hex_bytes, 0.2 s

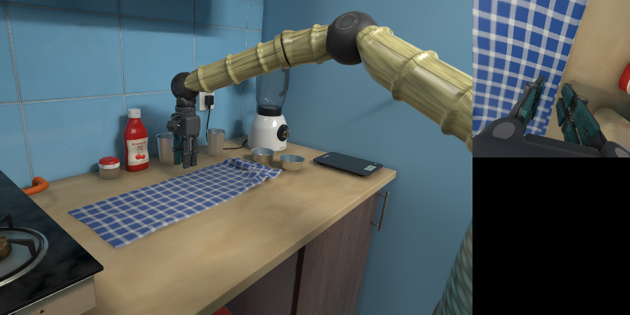R -146 351 1004, 0 100 0, -74 0 67, 32. Camera 1233, 2 32 95, 100 -5 0

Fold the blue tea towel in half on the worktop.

86D8388038008007FFB6E
